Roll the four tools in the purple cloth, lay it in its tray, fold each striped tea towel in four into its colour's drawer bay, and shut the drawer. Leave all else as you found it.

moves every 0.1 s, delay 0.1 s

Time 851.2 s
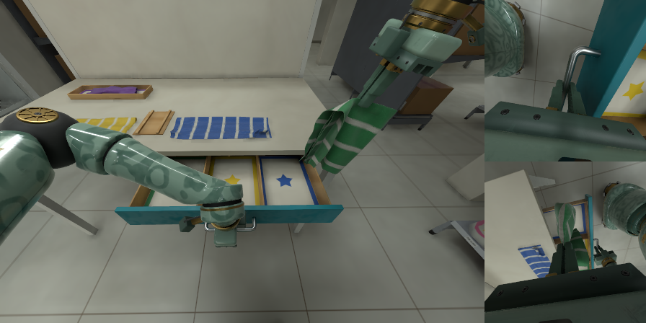C545 R563542334482598507501507400003e611501270 L490620297500599515499485599012e424540301 E500546

L500500492498501500500
L500500492498501501500
L500500492498501501500
L500500491
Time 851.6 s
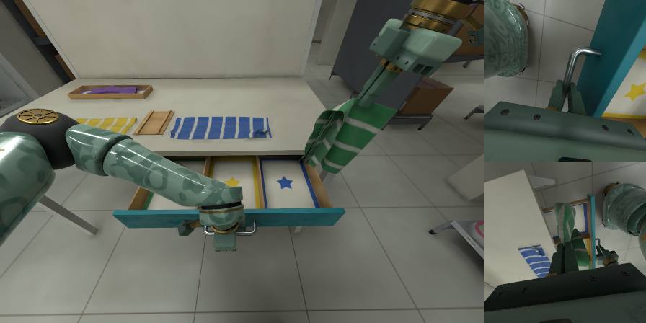C545 R563542334482598507501507400003e611501270 L490620294500599512499488599012e424540301 E500546

L500500491498501500500
L500500492
L500500492498501500500
L500500491498501501500
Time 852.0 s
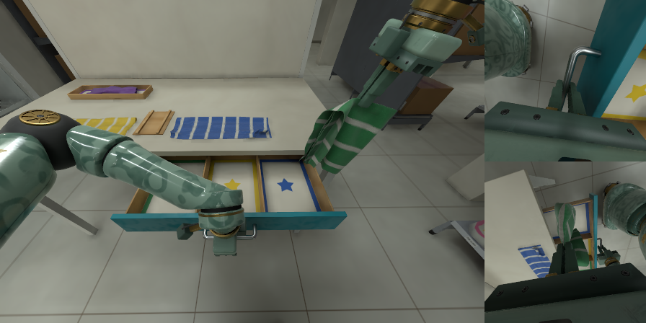C545 R563542334482598507501507400003e611501270 L490620291500599511499489599012e424541301 E500546

L500500491498501501500
L500500491498501500500
L500500492498501500500
L500500492498501500500
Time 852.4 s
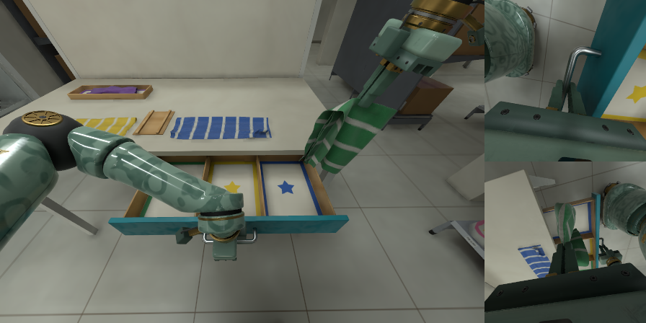C545 R563542334482598507501507400003e611501270 L490620289500600509499491600012e424541301 E500546

L500500491498501501500
L500500491498501501500
L500500492498501500500
L500500493498501500500
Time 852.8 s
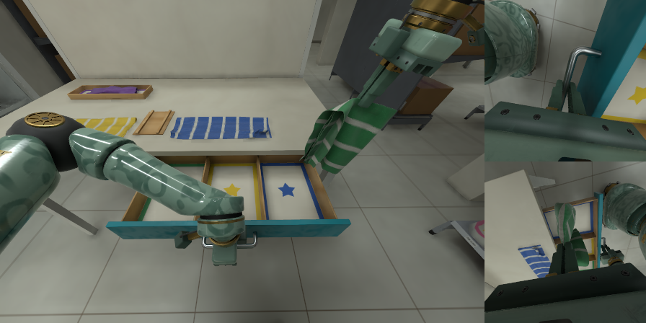C545 R563542334482598507501507400003e611501270 L490620286500600506499494600012e424542301 E500546

L500500493498501500500
L500500492
L500500492498501501500
L500500492498501501500
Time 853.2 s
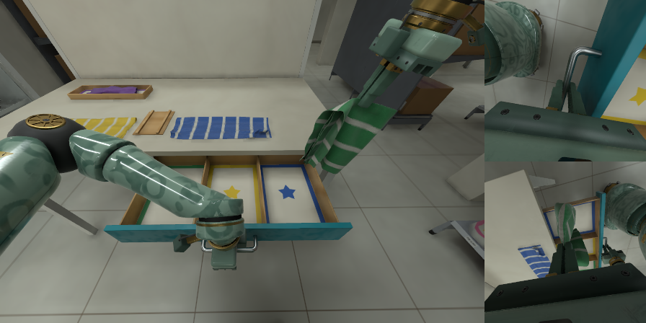C545 R563542334482598507501507400003e611501270 L490620283500600504499496600012e424542301 E500546

L500500492498501500500
L500500491498501500500
L500500492498501500500
L500500492498501500500
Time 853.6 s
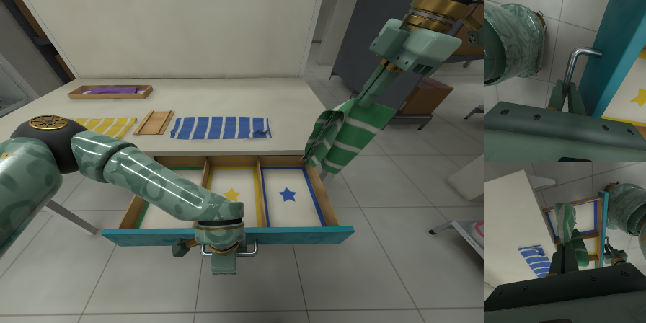C545 R563542334482598507501507400003e611501270 L490620280500600502499498600012e425543301 E500546

L500500492498501500500
L500500492498501501500
L500500492498501501500
L500500492498501500500
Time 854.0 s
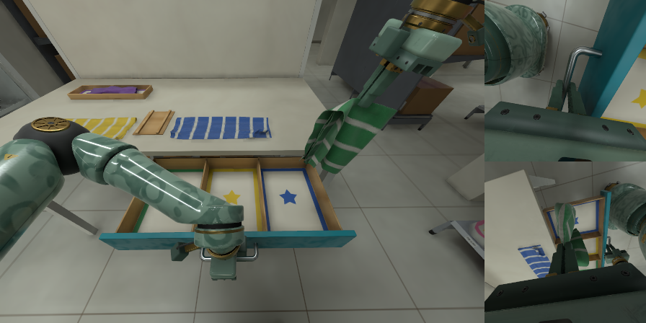C545 R563542334482598507501507400003e611501270 L490620278500600500499500600012e425544301 E500546

L500500491498501500500
L500500492
L500500492498501500500
L500500493
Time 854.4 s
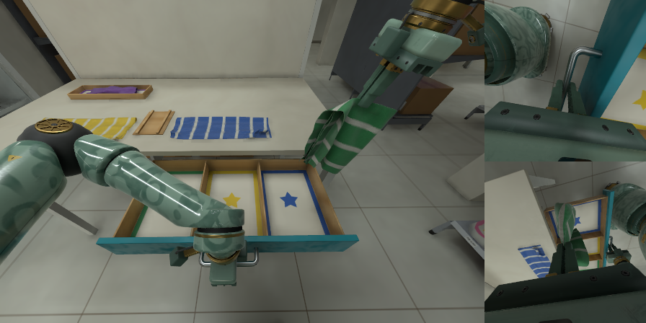C545 R563542334482598507501507400003e611501270 L490620275500600498498502600012e425545301 E500546

L500500499500500500500
L500500499500501500500
hold
hold
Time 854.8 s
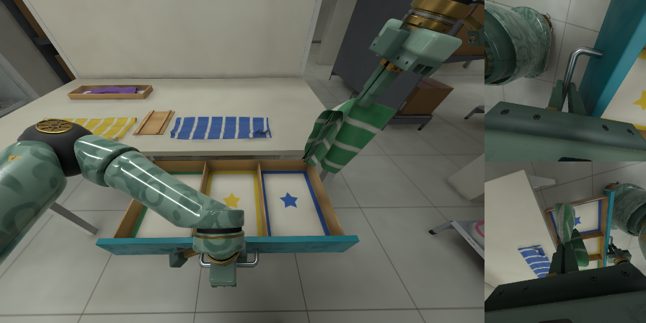C545 R563542334482598507501507400003e611501270 L490620276500600498498502600012e425545301 E500546

hold
hold
hold
hold
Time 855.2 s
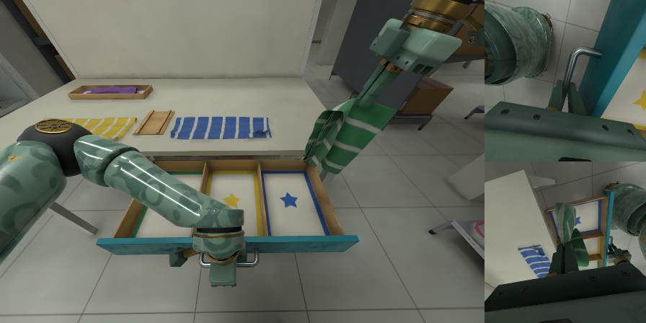C545 R563542334482598507501507400003e611501270 L490620275500600498498502600012e425545301 E500546

hold
hold
hold
hold
